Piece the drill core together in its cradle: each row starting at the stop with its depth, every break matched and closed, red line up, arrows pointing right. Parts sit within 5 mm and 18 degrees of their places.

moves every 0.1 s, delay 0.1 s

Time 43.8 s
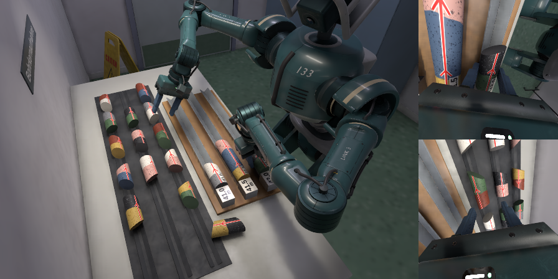C544 R457658446456588482419453466056e485604530 L539674401524597509590475537042e551617325

hold
L500502499
hold
L499496499
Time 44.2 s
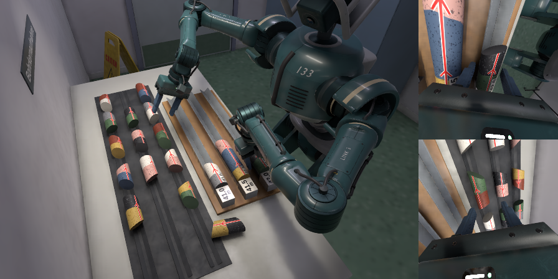C544 R457658446456588482419453466056e485604530 L539675400524597509590475537057e551617325

L497484499
L493474494499498501500
L487472484498494501500
L485476476497489501500
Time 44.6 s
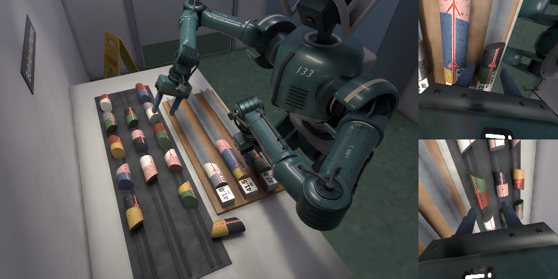C544 R457658446456588482419453466056e485604530 L537667398522597508589476539057e551614324

L486485475496484501500
L488493477495482501500
L489497478495482501500
L490499478495482502500
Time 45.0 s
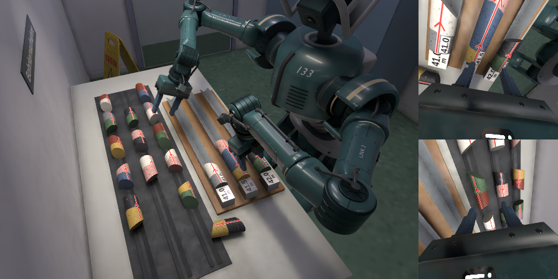C544 R457658446456588482419453466056e485604530 L530661387519598507576481563057e560609319

L490499478496481502500
L489499478496481502500e514494494
L489499478496481502500
L490499478496482502500
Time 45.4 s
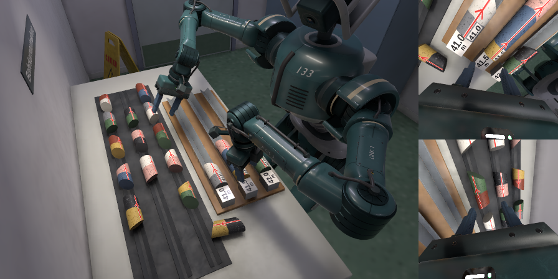C544 R457658446456588482419453466056e485604530 L526661379514599506558487581057e564608317

L490500478496482502500
L489500477497481503500
L489500477497481503500
L489500478497481502500
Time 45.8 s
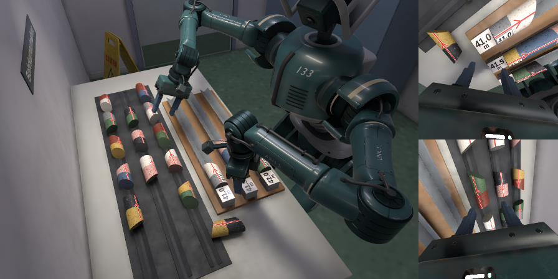C544 R457658446456588482419453466056e485604530 L521661369509600504533493594057e570608315

L490500478497482502500
L490500478498482503500
L490501478498481503500
L489503477498481503500
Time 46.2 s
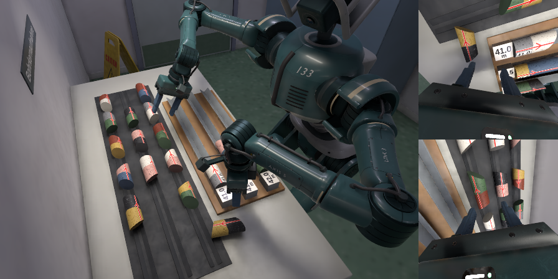C544 R457658446456588482419453466056e485604530 L516661358504600502502498600057e575608313

L488505475498482503500
L489508474499485503500
L491513478499490502500e504503499
L493514485e503501499
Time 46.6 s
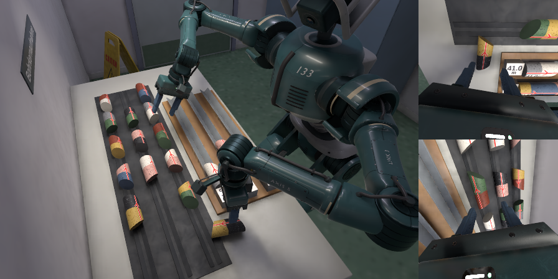C544 R457658446456588482419453466056e485604530 L512665348500600500480500598057e578610312

L496508493500499500500
hold
hold
hold
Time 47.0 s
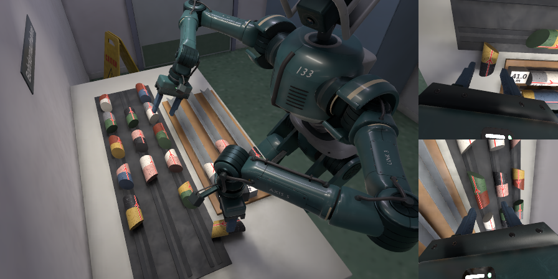C544 R457658446456588482419453466056e485604530 L511667346500600500479500598057e578610312

L500509501498499500500
L501519502496498500500
L501526502496498500500
L500527501
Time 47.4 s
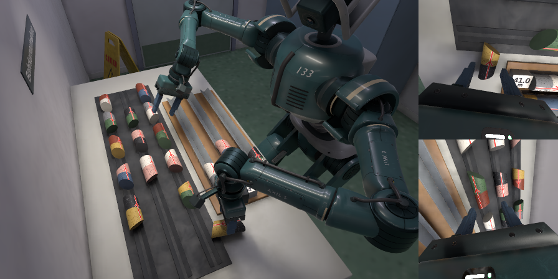C544 R457658446456588482419453466056e485604530 L511672347500600497478503597057e577611312

L500521500499500501500
L500513499
L500506499
hold
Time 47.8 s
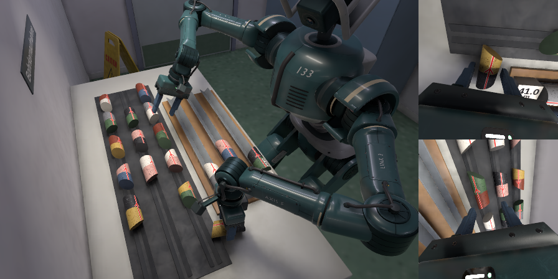C544 R457658446456588482419453466056e485604530 L511680347499600495477505597057e576614312

hold
hold
L500500500500500500460
L500500500500500500460
L500500500500500500460
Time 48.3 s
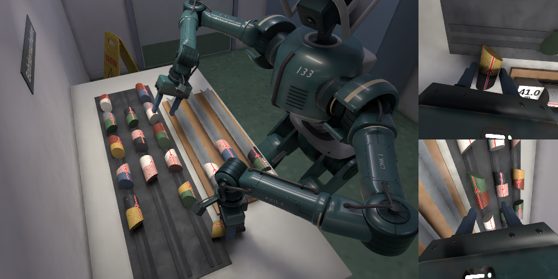C544 R457658446456588482419453466056e485604530 L511680347499600495477505597047e576614312

L500500500500500500460
L500500500500500500490
L500500500500500500490
L500493500500500500490
L500482500
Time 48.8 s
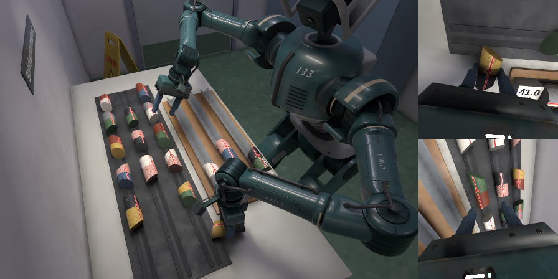C544 R457658446456588482419453466056e485604530 L511680347499600495477505597042e576614312

L501468504500501500500
L503458511500503500500
L505460519500508499500e495483502
L506473526500514499500e490486504
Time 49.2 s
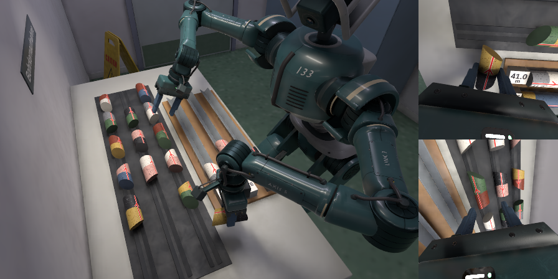C544 R457658446456588482419453466056e485604530 L512664351499600495483505598042e576609313

L507486530500518499500e489491504
L508492531500518499500
L508494530500518499500
L507497530501518499500
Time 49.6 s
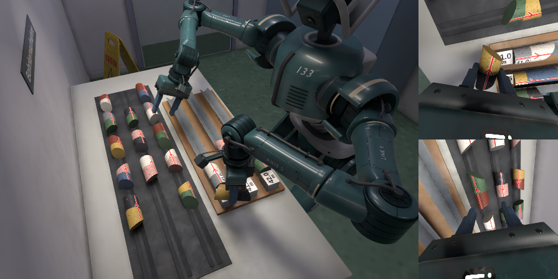C544 R457658446456588482419453466056e485604530 L515660362499600495506505600042e572606314

L507499530501519499500
L508500530500519499500
L508499530500518499500
L507499530501518500500
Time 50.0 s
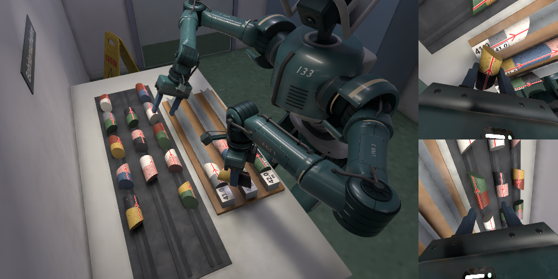C544 R457658446456588482419453466056e485604530 L519660377500600496537504593042e563605318

L507499530501518500500
L508500530500518499500e479495512
L508500530500518499500
L507499530501518499500
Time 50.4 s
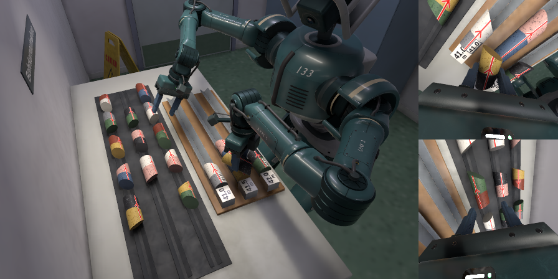C544 R457658446456588482419453466056e485604530 L522660388500600496558503581042e556605321

L507499530501518499500
L508499530500518500500
L508499530500519500500
L508500530501519500500
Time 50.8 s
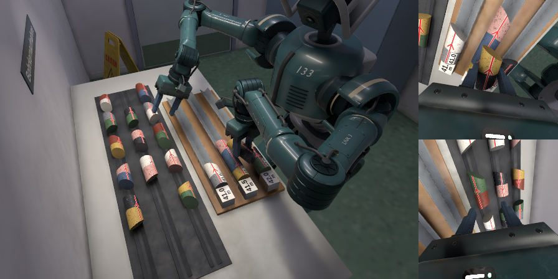C544 R457658446456588482419453466056e485604530 L525660401500600497578502562042e546604329

L508502532501517499500
L509503536501516499500
L509506535500513500500
L507510527500507500500
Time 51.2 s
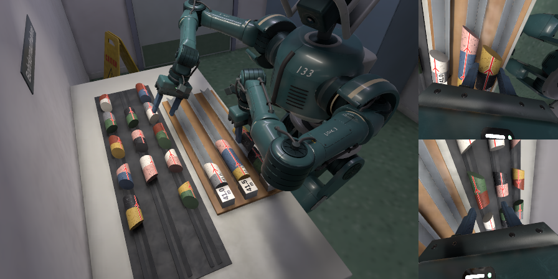C544 R457658446456588482419453466056e485604530 L529661415500600498591501540042e536604339

L504509516
L502504507
hold
hold
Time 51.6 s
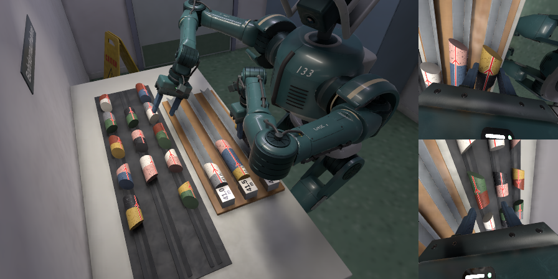C544 R457658446456588482419453466056e485604530 L531664421500600498593501537042e530606347

hold
L500507498499500501500
L500514497e500503500
L500517497498499501500
L499515497497499502500
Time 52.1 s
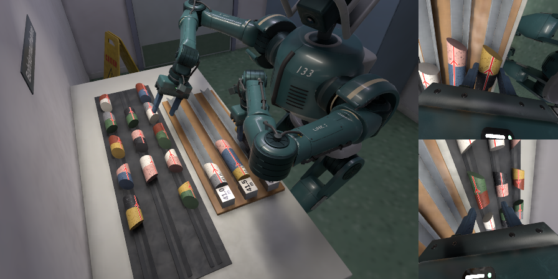C544 R457658446456588482419453466056e485604530 L531668420499600497593502537042e530607347

L500512498
L500509498
L500507498
L501506498
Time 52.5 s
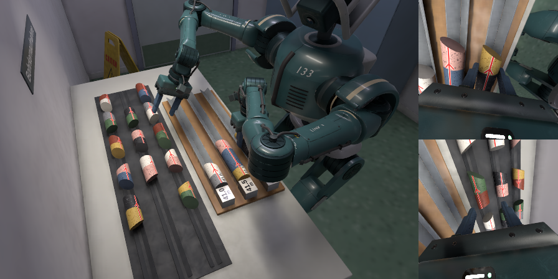C544 R457658446456588482419453466056e485604530 L530673420498600495593504538042e530609348

L501504499
L500503500
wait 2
L500499500
hold
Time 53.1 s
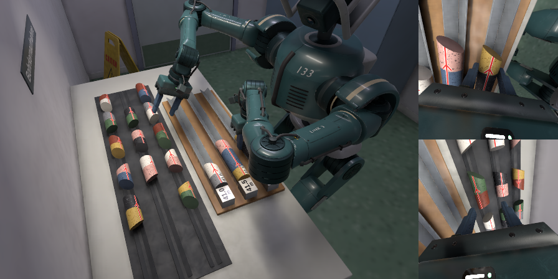C544 R457658446456588482419453466056e485604530 L531675419498600495592504538042e530610348

hold
hold
R491500507500500500495 L500502500500500500515
R481501515 L500501500
R471502524 L500490501
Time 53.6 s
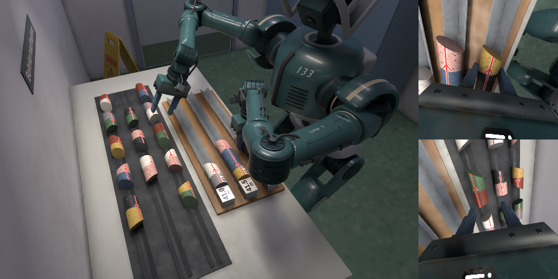C544 R455658448456588482419453466051e485604531 L531675419498600495592504538047e530610348

R464501528 L499477499
R460501531 L494470487499500501500
R460501532 L487470473499500502500
R459501532500500501500 L480478461499500503500
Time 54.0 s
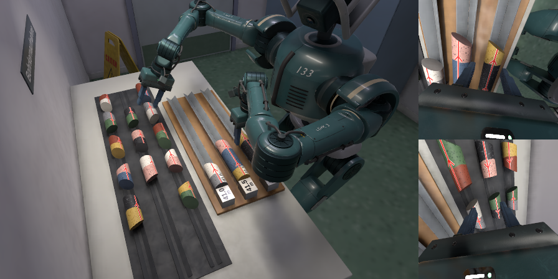C544 R439659460457588482418453466051e490607539 L529665416497600494592505538057e532605345

R459502532e506502508 L476489454498500505500
R459502532e504500505 L473495450498500506500
R460501532e500500500 L473498449498500506500
R460502532 L473498449497500507500
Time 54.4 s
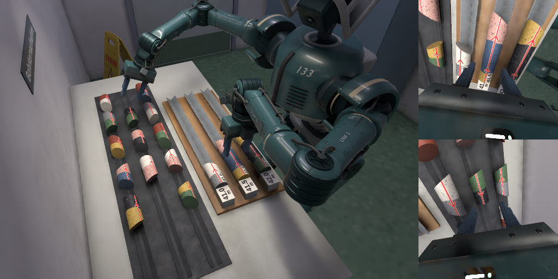C544 R422659474456588481419453466051e493608543 L518661396490599492592512538057e545603330

R459504531 L473498450497500508500
R460507529 L474498450497500507500
R462510525 L474499449497500507500e530501484
R470513516 L474499450497500507500
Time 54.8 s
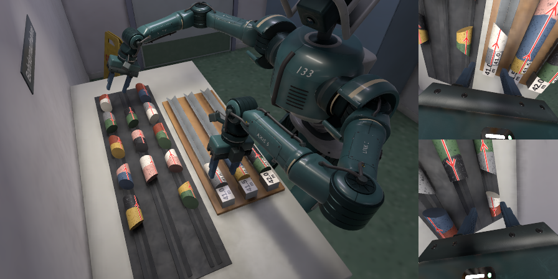C544 R405662488457588481419453466051e491610540 L507660374480597489590523537057e559605320

R481514507 L474497450497500507500
R491509502 L474498450498500507500
R497503501 L474498450498500508500
L474497450497500508500
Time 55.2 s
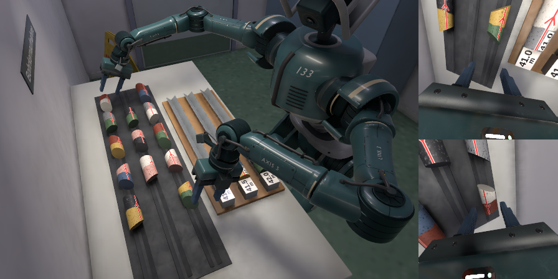C544 R398666491457588481419453466051e488612536 L495659353470594486587533536057e570607315

L474497450497500507500
L474498450498500507500e507501498
L474498450498499507500
L475497451498499506500
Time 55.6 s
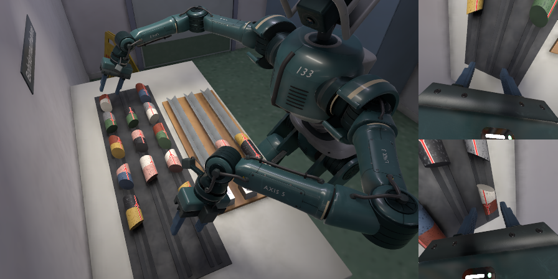C544 R398666491456588481419452466051e488612536 L483659331460590484584543534057e575609313

L476498454498500504500
L480498463
L486499475
L493499488500500501500
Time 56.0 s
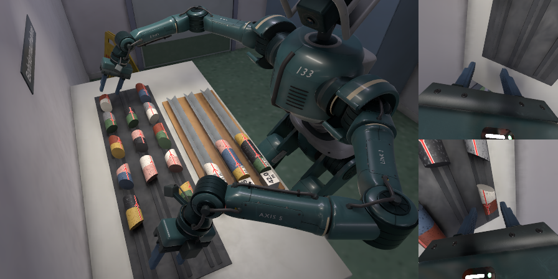C544 R398666491456588481419452466051e488612536 L473658312457588482582547534057e572610314

hold
hold
hold
R497505499500501500500
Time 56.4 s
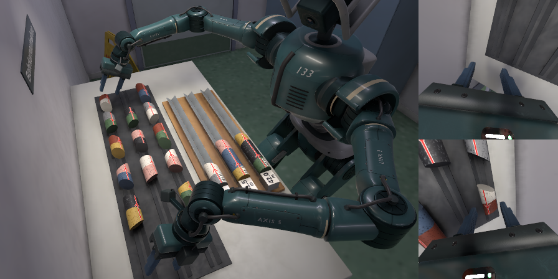C544 R398666491456588481419452466051e488612536 L473658311456588482581548534057e572610314

R494512497
R491518496500501500500
R489521497
R490519496
